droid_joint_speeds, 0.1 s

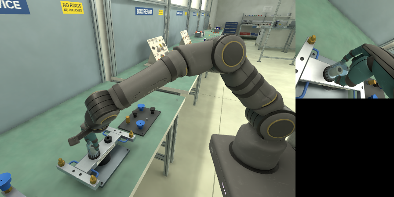R joints -1 38 23 79 123 -57 -92, 604 79 928, 0 0 -100, 75 -66 0, 19, tips 8 16 105, 17 58 105, 6 38 58. Torso joints 510. Base. Camera 374 425 1301, 12 -87 -48, -99 -13 0

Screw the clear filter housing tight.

[0.00, 0.00, 0.00, 0.00, 0.00, 0.00, 0.00, 0.94, -0.008, -0.068, 0.015, -0.020, 0.070, 0.016, 0.000, 0.000, 0.000, 0.000, 0.000, 0.000, 0.00]
